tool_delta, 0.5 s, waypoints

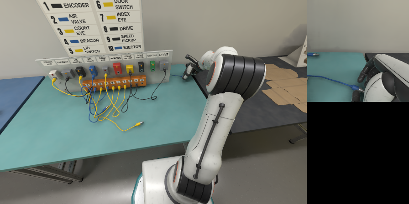R 246 548 760, -38 92 13, 34 0 94, 13, tips 25 42 155, 25 91 156, 9 62 105, -14 57 94, -30 56 85. Base. Head -8 49. Camera 1411, 0 75 66, 100 0 0

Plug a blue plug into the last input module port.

R499501509497496505501t500500500i500500500m500500500r500500500l501500500 B500500500 E501500
